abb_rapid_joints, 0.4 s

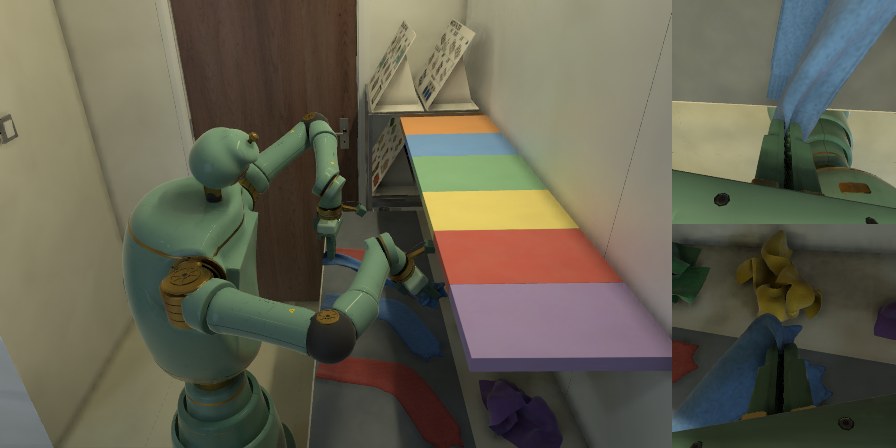R joints 102 31 -91 105 77 -77 83, 601 -55 1025, 63 25 -73, 36 -93 0, 3. L joints 132 40 -111 133 135 -89 101, 349 147 1019, 0 0 -100, -19 -98 0, 3. Torso joints 289. Base. Camera 401 -1029 1767, -3 87 -49, 100 1 -3
T_ROB_R: MoveAbsJ [101.6,30.7,-90.9,104.7,77.2,-77.2,82.6], vmax, fine, tool0;
T_ROB_R: g_MoveTo 3.1;
T_ROB_L: MoveAbsJ [131.5,40.4,-111.3,133.2,134.9,-89.1,101.0], vmax, fine, tool0;
T_ROB_L: g_MoveTo 3.2;
Set_torso [289.3];
Set_base [0.0,0.0,0.0];

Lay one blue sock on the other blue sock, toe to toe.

T_ROB_R: MoveAbsJ [99.4,22.8,-91.5,92.0,80.1,-75.5,76.6], vmax, fine, tool0;
T_ROB_R: g_MoveTo 1.0;
T_ROB_L: MoveAbsJ [127.0,44.3,-113.8,130.1,129.6,-89.7,96.1], vmax, fine, tool0;
T_ROB_L: g_MoveTo 1.3;
Set_base [0.0,-0.1,0.0];
